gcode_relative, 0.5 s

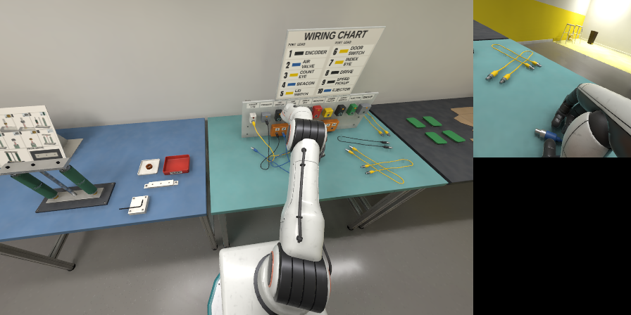R 646 -389 848, 13 -35 -93, -93 -37 1, 12, tips 24 43 155, 25 91 156, 9 62 105, -14 57 94, -30 55 85. Base. Head -8 49. Camera 20 145 1594, 65 -9 -75, -14 -99 0

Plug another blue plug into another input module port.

G91 G1 X-0.8 Y0.0 Z0.3 A0.0 B0.0 C0.0 S3.2
M100 (thumb) 0.5 5.3 0.3
M100 (index) 1.2 -8.4 0.2
